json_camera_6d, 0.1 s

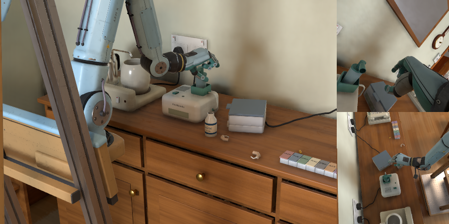R 144 -139 1809, 61 53 60, 61 -79 8, 28, tips 15 17 124, 15 76 125, 6 43 74, -10 41 66, -21 39 60. Camera 1641, -3 -92 -39
{"arm": {"position": [0.144, -0.139, 1.809], "rotation": [-0.508, -0.319, 0.800, 0.613, -0.787, 0.075], "gripper": 0.028, "thumb": [0.015, 0.017, 0.124], "index": [0.015, 0.076, 0.125], "middle": [0.006, 0.043, 0.074], "ring": [-0.010, 0.041, 0.066], "little": [-0.021, 0.039, 0.060]}}

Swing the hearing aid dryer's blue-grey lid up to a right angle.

{"arm": {"position": [0.174, -0.107, 1.834], "rotation": [-0.431, -0.343, 0.835, 0.614, -0.789, -0.007], "gripper": 0.028, "thumb": [0.015, 0.017, 0.124], "index": [0.015, 0.077, 0.125], "middle": [0.006, 0.043, 0.075], "ring": [-0.010, 0.041, 0.066], "little": [-0.020, 0.039, 0.060]}}
